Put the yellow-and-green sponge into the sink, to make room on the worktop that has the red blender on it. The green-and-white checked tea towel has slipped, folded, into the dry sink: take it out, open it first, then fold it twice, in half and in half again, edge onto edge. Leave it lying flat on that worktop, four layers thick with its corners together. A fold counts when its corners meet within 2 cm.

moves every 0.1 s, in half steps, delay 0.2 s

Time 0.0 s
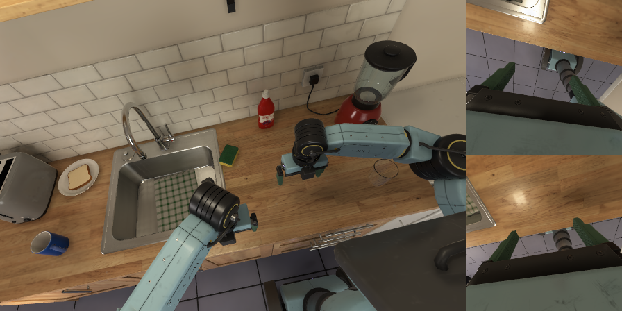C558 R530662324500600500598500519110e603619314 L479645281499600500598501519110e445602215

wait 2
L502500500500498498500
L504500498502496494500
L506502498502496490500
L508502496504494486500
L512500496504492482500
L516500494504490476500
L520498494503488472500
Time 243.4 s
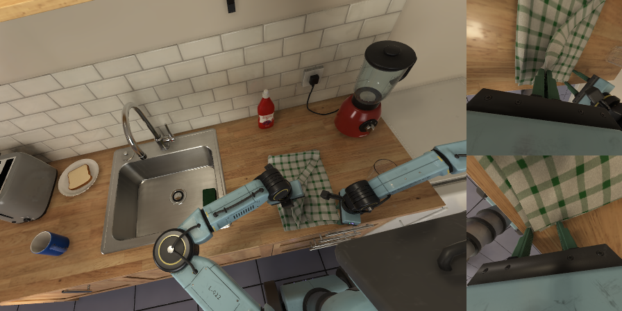C558 R573715308499600501516499599047e638624319 L528690319536592515592463511003e447639270

R500510492
R500510490
hold
hold
R502510494
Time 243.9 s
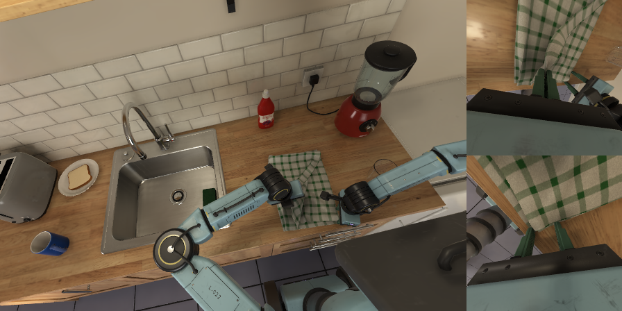C558 R572715308500600501516499599040e637624319 L528690319535592515592463511003e447639270

hold
R502510494496498498490
R502510492
R502510490
R504510490498500500500
R504510490
hold
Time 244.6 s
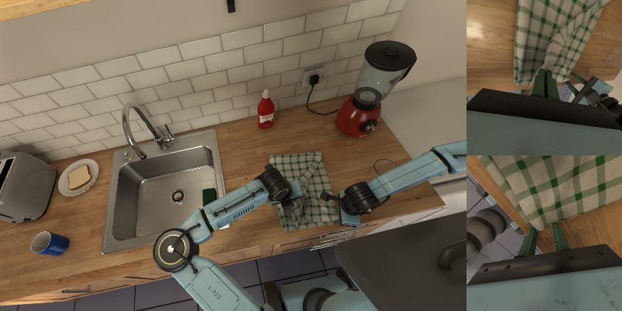C558 R572715307500600501516499599031e637624319 L528690319536592515592463511003e447639270

hold
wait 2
R502502496
R502492496
R502484496
R500478498
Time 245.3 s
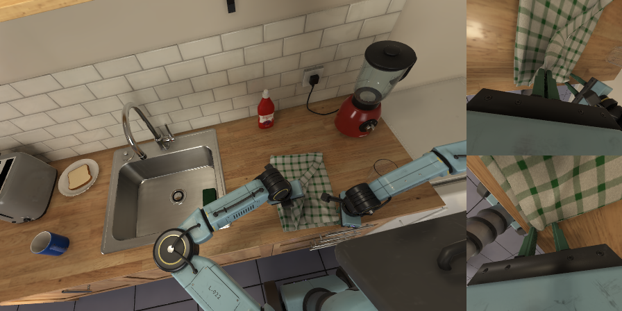C558 R572715306499600501516499599031e637624319 L528690319536592515592463511003e447639270

R502482502500502500500
R502486504500506502500
R502488504500512504500e510488494
R504492504502518504500
R506492504502522506500
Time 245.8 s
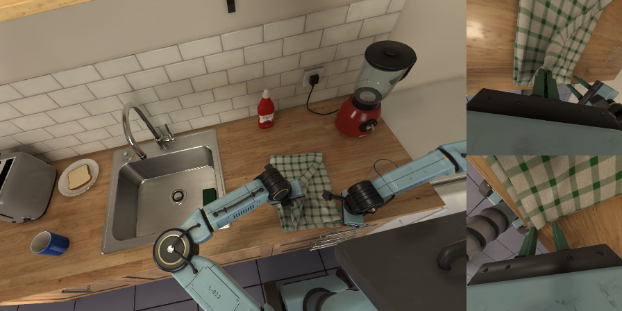C558 R573711306500600500517500599030e639622318 L528690319536592515592463511003e447639270

R506492506502524508500
R506492508502524508500
R506492506502524508500
R506492506504524508500
R506492508504524506500
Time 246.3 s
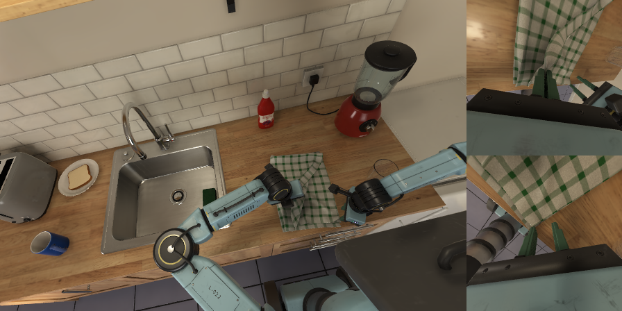C558 R574708308494600503537500593030e644620317 L528690319536592515592463511003e447639270

R506494506502520506500
R504494504502516506500
hold
R500500502500502500500
hold
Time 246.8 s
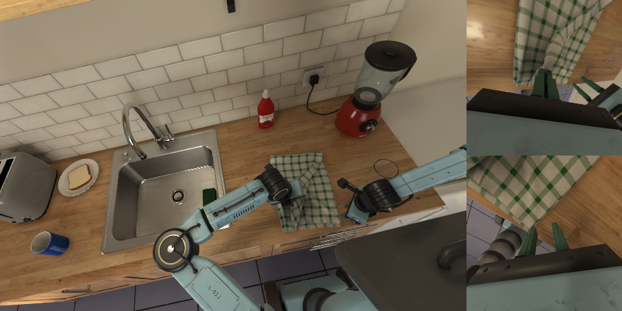C558 R576706309489599507555500583030e649619315 L528690319536592515592463511003e447639270

hold
R508496502500504502540e510494494 L516502492500502504500
R518494504500508504500e526494489 L536504481498502508500
R528492505500512506500e542498485 L553506471496502512500
R534490509500514508500e554502481 L561508469496504512500
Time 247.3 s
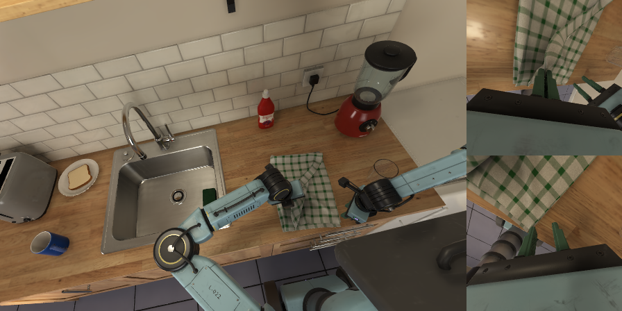C558 R576706309489599508556500583031e650618315 L529690319535592515592463511003e448639270

R540488511500518510500e566508475 L561516469496504512500
R546486513500520510500e571508467 L559522471496502512500
R550486513498520510500 L558526475498502512500
R548488511496520510500 L554528479498504512500
R544494509496518510500 L550534481496504510500
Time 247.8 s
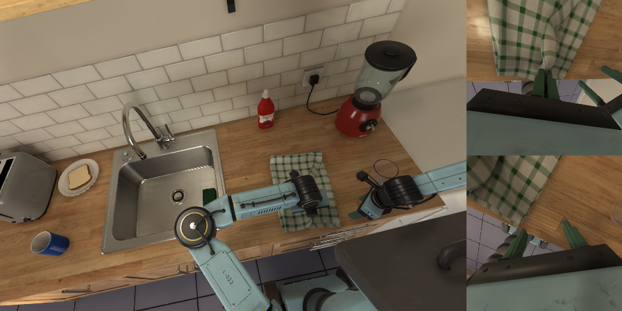C558 R586703312482598510568505573070e665619308 L545694311524596510596475509003e461635283

R540498507494514508500 L546536483496502508500e563504535
R532498505494512506500e547532471 L542532485498502508500e557500529
R524498504496510504500e534534479 L536526487500502508500
R514500502 L520516492
hold
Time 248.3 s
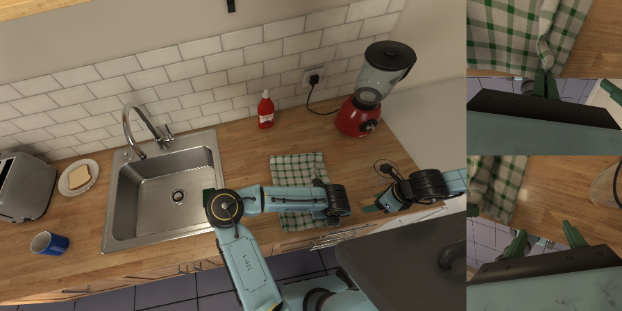C558 R597701315475596509578515561070e682626298 L559702306515599507598484507003e478635293

hold
hold
L502500500
hold
R500500500
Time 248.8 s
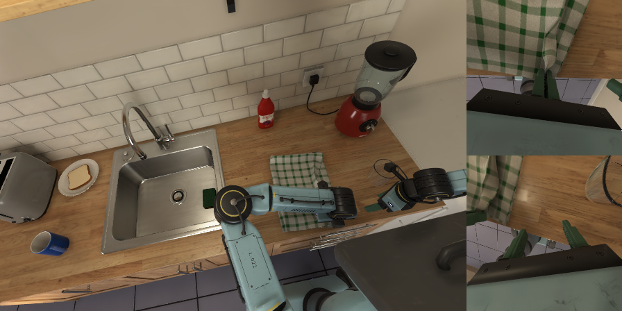C558 R599700315474596509579516559070e684628297 L562704304513599507599486507003e481635294

hold
hold
L500508500
L500516500
L500520500498500500500
L500520500
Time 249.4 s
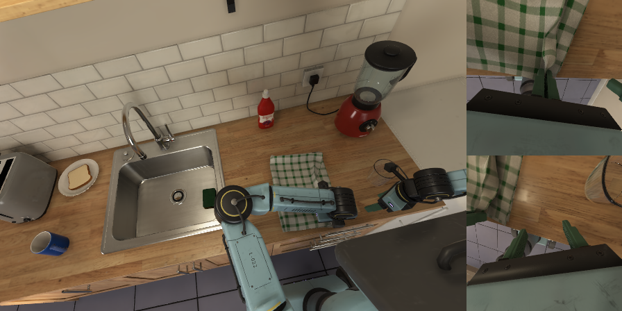C558 R599701315474596509579516559070e684628297 L562705304513599507599486507003e481636295

L500522500
L500520500
L500512500
hold
hold
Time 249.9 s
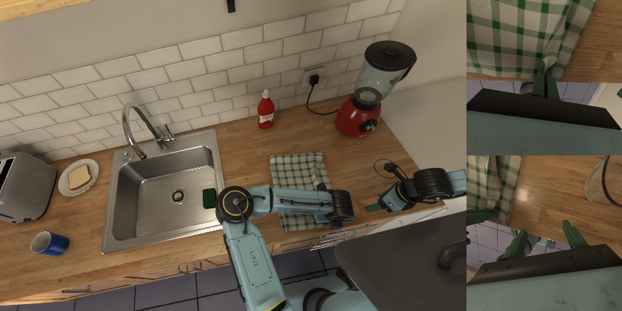C558 R599701315474596509579516559070e684628297 L562710305513599506599486507003e482639295

hold
L514498502500500500540
L526496501500500500540
L532496501500500500540
L530496501500500500540
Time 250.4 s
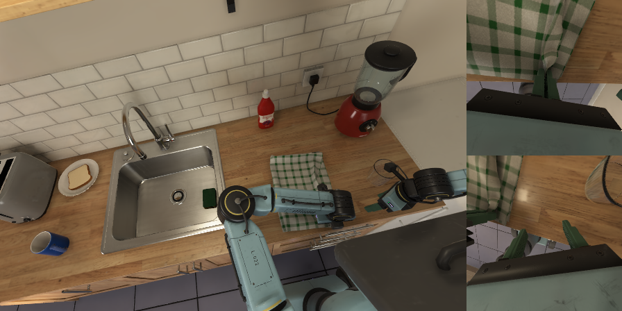C558 R599700315474596509579515559070e684628297 L564711305513599506599486507003e483640296

L522496502500500500540
L516498502500500500540
L508498502500500500540
L502500500500500500540
L500500500502500500531
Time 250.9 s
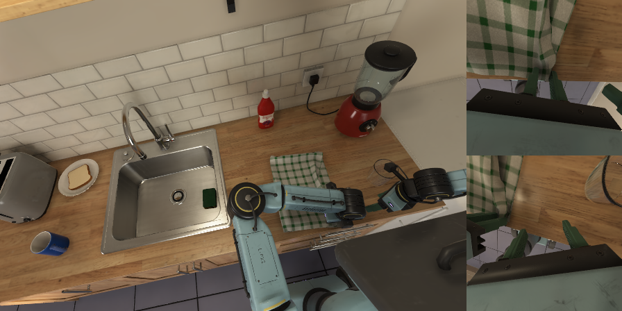C558 R599701315474596509579516559070e684628297 L569710305513599506599486507022e489640298

hold
L500500500500500500500
hold
hold
L500486500
L500474500
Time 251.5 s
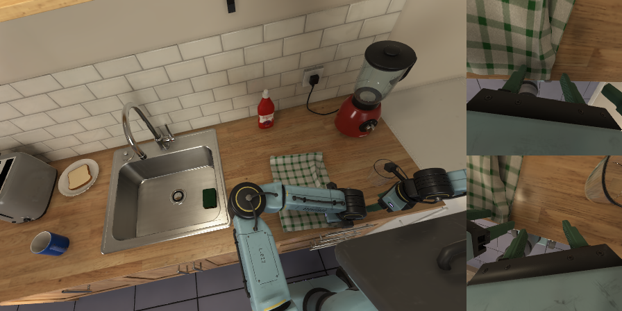C558 R599701315474596509579516559070e684628297 L570710305513599507599486507068e490640298

L498470502
L496474506500502504500
L490478516502504510500
L485482526502506516500
L483484528502506518500e518474500
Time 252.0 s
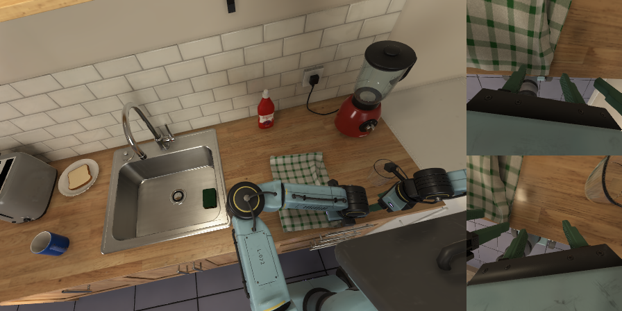C558 R599701315474596509579516559070e684628297 L569705305513599506599487507068e489637297

L482488524502504516500e518478500
L490492516e510488500
L496498506502502502500
L498500500
hold
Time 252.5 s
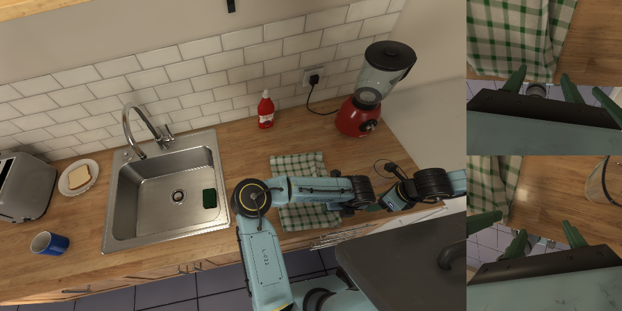C558 R599700315474596509579516559070e684628297 L566701312500600508600500503068e493631297

L500500502500500500477
L494504512496504500500
L486510524494510498500
L481514534492516496500
L477516538490518496500
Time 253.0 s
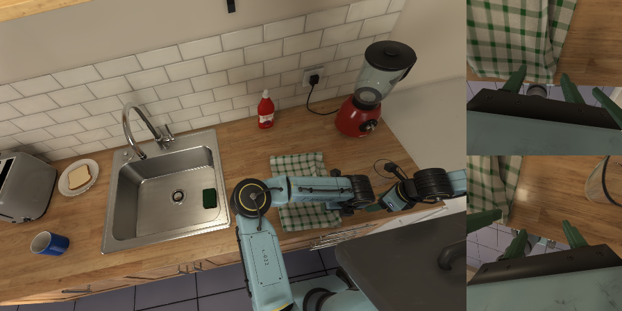C558 R599701315474596509579516559070e684628297 L565701313500600508600500501068e493632297

L479518536490516498500
L483520532492514498500
L488528520496508498500
L494534508
L500530500
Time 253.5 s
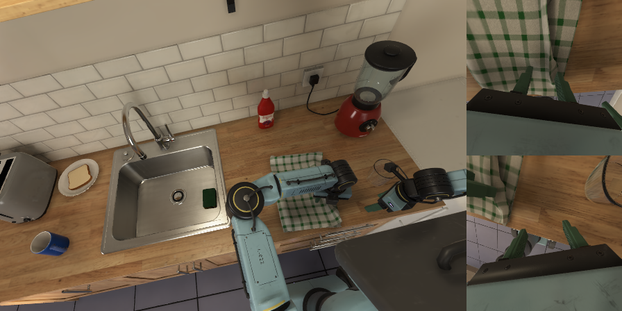C558 R599701315474596509579516559070e684628297 L559705322503600500599497486045e489638297

L502520500
L500516500
L500516500
L500510500
hold
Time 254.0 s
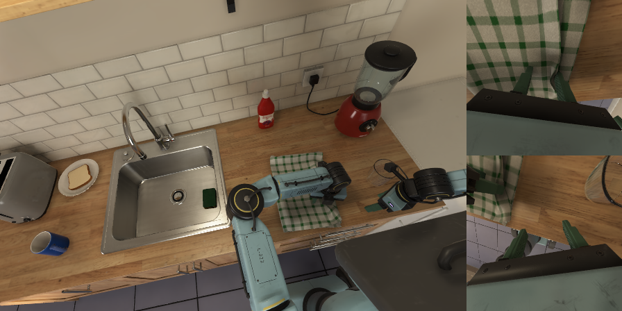C558 R599701315474596509579516559070e684628297 L559712324503600499599497485045e488643298

hold
hold
L500506498500500502515
L504506498
L506504498
L506502498
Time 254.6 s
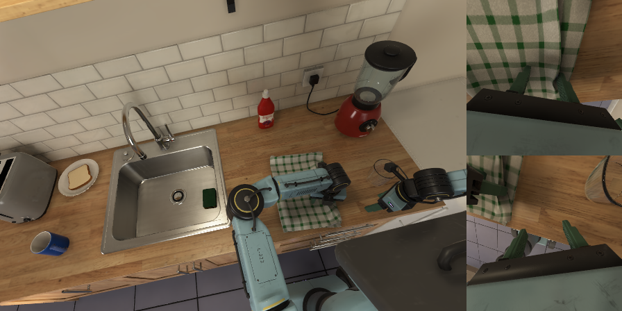C558 R599701315474596509579516559070e684628297 L559713324504600500599496485053e489643298

L506502500
L506504500
hold
hold
hold
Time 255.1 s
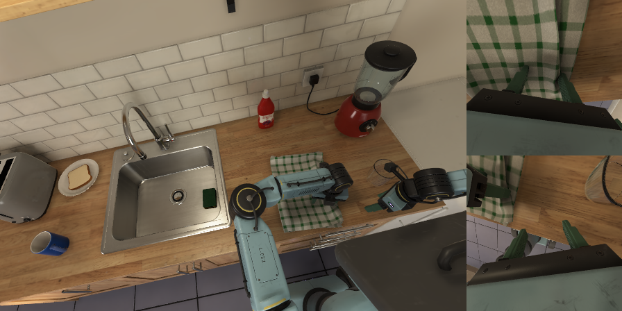C558 R599701315474596509579516559070e684628297 L560713323503600500599497485060e490643298

L504504496500508500517e502494500
L508504494500514500500
L508504492498516500500
L506504494498514500500
L506504494500512500500
L506504494500510500500
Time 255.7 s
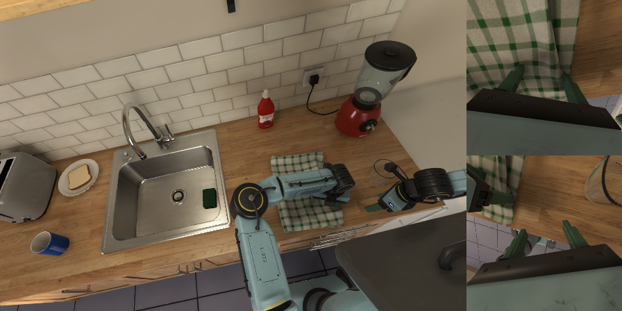C558 R599701315474596509579516559070e684628297 L562713322503600499597497476076e491643299

hold
hold
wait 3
L500504504500498498500
L500506508500494498500
L498506514500492500500
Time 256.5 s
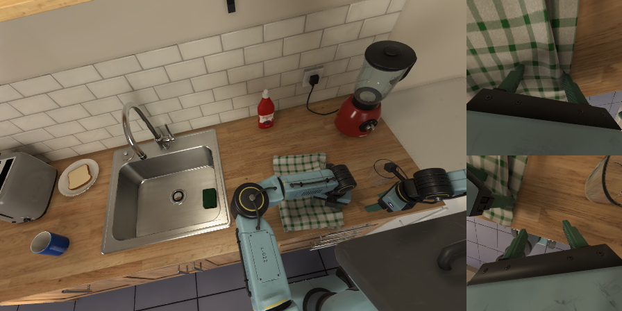C558 R599701315474596509579516559070e684628297 L562713322503600500596497471076e492643299

L498506518500492500500
L498506518500490500500
L498506516500490500500
L498506516500492500500
L498506514500494500500
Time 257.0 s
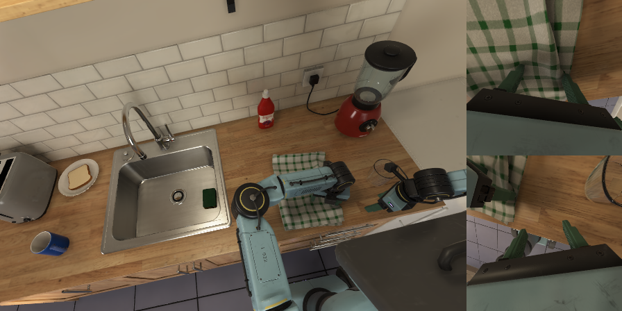C558 R599700315474596509579516559070e684628297 L562713325503600500598497478076e492643299

L498506512500494500500
L498506510
L498506506500498500500
hold
hold
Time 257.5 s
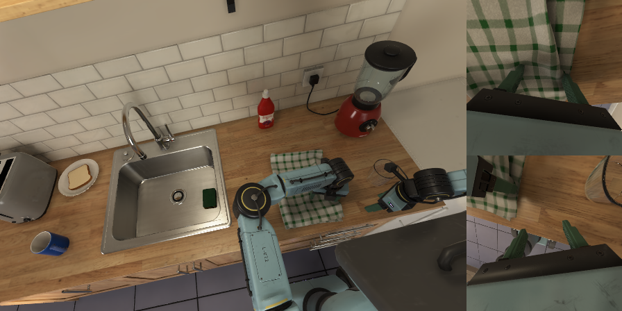C558 R599700315474596509579515559070e684628297 L562713328503600500599497484076e493644299

L498494502
L498482502
L500474502
L502472500
L502474498502498500500
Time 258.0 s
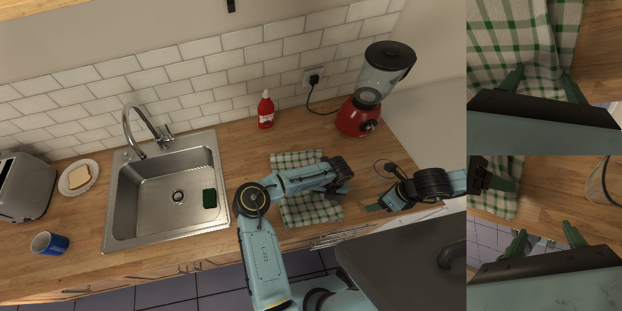C558 R599701315474596509579516559070e684628297 L561711328503600500599497484077e493643299

L502476494504494500500
L506474490508490502500e500472496
L508472484510486502500e504466496
L510472482512486502500
L508472484512486502500
